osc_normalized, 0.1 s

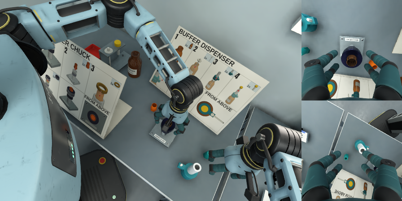R 482 -226 204, 0 0 -100, -83 56 0, 48, tips 19 -32 131, 19 32 131, -19 32 131, -19 -32 131. L 438 -12 112, -1 0 -100, -55 84 0, 65, tips 19 41 131, 19 -40 131, -19 -40 131, -19 40 131. Base. Camera 195 -188 695, 32 43 -85, 89 -43 12

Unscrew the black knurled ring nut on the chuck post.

[0.000, 0.000, 0.000, 0.000, 0.000, 0.000, 0.14, 0.000, 0.000, 0.000, 0.000, 0.000, 0.000, 0.000, 0.000, 0.000, 0.000, 0.000, 0.000, 0.001, 0.000, -0.005, 0.000, 0.000, 0.000, -0.16, 0.000, 0.000, 0.000, 0.000, 0.000, 0.000, 0.000, 0.000, 0.000, 0.000, 0.000, 0.000, 0.000, 0.000, 0.000]
